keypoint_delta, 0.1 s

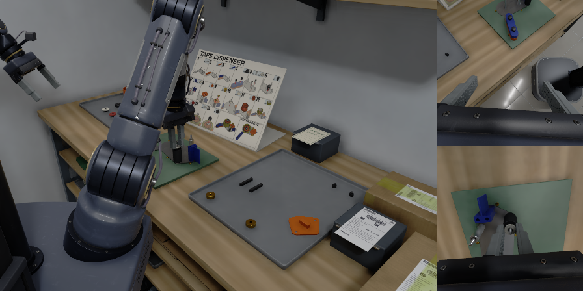R -131 524 986, 0 100 0, -76 0 -65, 19. L -548 381 1078, 57 82 -4, -7 0 -100, 110. Base. Camera 607, 0 47 88, 100 0 0

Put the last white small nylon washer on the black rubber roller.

R500502499493500494507500506 L500500500 B500500500
